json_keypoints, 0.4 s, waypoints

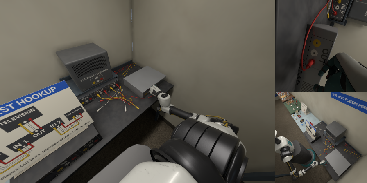R 417 -552 86, 38 -82 -43, 90 43 -2, 11, tips 15 29 124, 15 65 125, 7 44 74, -10 40 66, -21 39 60. Base. Head -38 45. Camera 65 -56 671, 54 -43 -72, -62 -79 1
{"arm": {"points": [371.3, -453.7, 137.3, 403.4, -558.6, 86.3, 431.1, -545.4, 85.7], "thumb": [14.6, 28.9, 124.3], "index": [15.5, 64.9, 125.1], "middle": [6.5, 44.0, 74.4], "ring": [-9.6, 39.6, 66.3], "little": [-21.1, 38.8, 59.7]}, "base": [0.0, 0.0, 0.000], "head": [-0.667, 0.790]}

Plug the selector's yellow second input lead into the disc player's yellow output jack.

{"arm": {"points": [393.9, -413.3, 147.7, 388.3, -515.8, 83.7, 419.0, -515.2, 87.4], "thumb": [14.7, 29.5, 124.4], "index": [15.4, 64.7, 125.0], "middle": [6.5, 44.1, 74.6], "ring": [-9.6, 39.7, 66.5], "little": [-20.9, 38.8, 59.7]}, "base": [0.1, 0.0, 0.000]}
